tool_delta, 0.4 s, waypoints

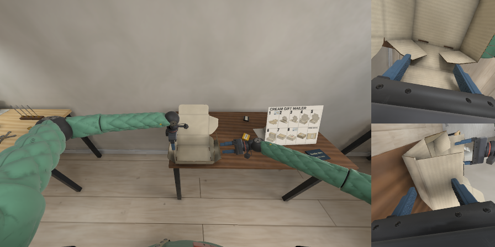R 250 677 507, -93 35 14, -36 -93 0, 75. L -80 656 540, 0 100 0, 0 0 -100, 92. Base. Head 0 41. Camera 778, 0 67 75, 100 0 0

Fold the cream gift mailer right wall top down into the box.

R500502503 L495499508500500495509 B500500500
